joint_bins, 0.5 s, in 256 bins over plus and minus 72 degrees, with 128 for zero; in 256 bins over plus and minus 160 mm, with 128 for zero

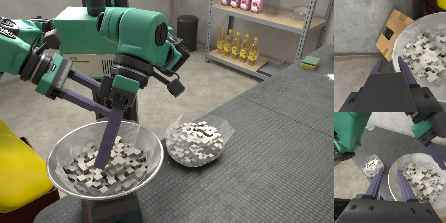R joints 111 7 -116 39 -6 75 -58, 533 124 300, -11 81 -57, 97 -5 -26, 40. L joints 94 16 -48 50 61 -84 -61, 704 148 297, 58 -29 -76, -81 -13 -57, 44. Torso joints 603. Camera 1081 264 644, -83 -2 -55, -3 100 1

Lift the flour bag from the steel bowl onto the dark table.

127 128 128 128 128 127 127 127 126 128 128 127 128 130 126 140 128
